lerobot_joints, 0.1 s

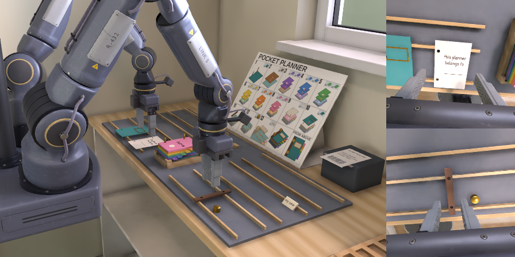R joints -2 30 -10 116 -26 35 14, 403 -252 70, 0 0 -100, 1 -100 0, 33. L joints -16 35 -8 116 -27 35 32, 401 150 68, -1 0 -100, 0 -100 0, 83. Torso joints 480. Base. Camera -88 -1059 552, 45 82 -35, 88 -48 1
{"right_j1.pos": -1.5, "right_j2.pos": 29.5, "right_j3.pos": -10.0, "right_j4.pos": 115.7, "right_j5.pos": -26.2, "right_j6.pos": 35.5, "right_j7.pos": 14.1, "right_grip.pos": 30, "left_j1.pos": -15.6, "left_j2.pos": 35.5, "left_j3.pos": -7.9, "left_j4.pos": 116.1, "left_j5.pos": -26.9, "left_j6.pos": 35.3, "left_j7.pos": 32.3, "left_grip.pos": 76, "t1.pos": 479.6, "forward.pos": 0.0, "left.pos": 0.0, "turn_left.pos": 0.0}

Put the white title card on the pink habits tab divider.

{"right_j1.pos": -1.5, "right_j2.pos": 29.6, "right_j3.pos": -10.0, "right_j4.pos": 115.7, "right_j5.pos": -26.2, "right_j6.pos": 35.5, "right_j7.pos": 14.1, "right_grip.pos": 30, "left_j1.pos": -15.5, "left_j2.pos": 37.3, "left_j3.pos": -8.4, "left_j4.pos": 116.2, "left_j5.pos": -27.5, "left_j6.pos": 33.3, "left_j7.pos": 32.9, "left_grip.pos": 76, "t1.pos": 479.6, "forward.pos": 0.1, "left.pos": -0.1, "turn_left.pos": 0.0}
